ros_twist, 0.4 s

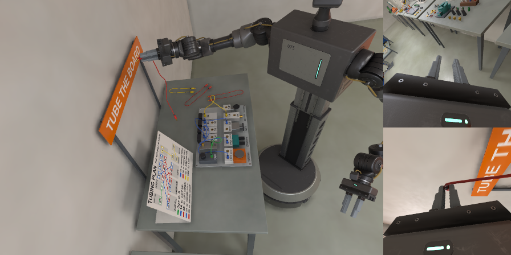R 649 -442 1548, 90 -42 10, 3 -18 -98, 12. L 449 467 1086, 86 24 -45, -8 -81 -59, 28. Base. Camera 978 402 2083, -31 -56 -77, -74 65 -18

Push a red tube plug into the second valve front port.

right_twist: {linear: {x: 0.000, y: 0.000, z: 0.000}, angular: {x: 0.00, y: 0.00, z: 0.00}}
right_gripper: {position: 0.000}
left_twist: {linear: {x: 0.000, y: 0.000, z: 0.000}, angular: {x: 0.00, y: 0.00, z: 0.00}}
left_gripper: {position: 0.028}
cmd_vel: {linear: {x: 0.000, y: 0.000}, angular: {z: 0.000}}
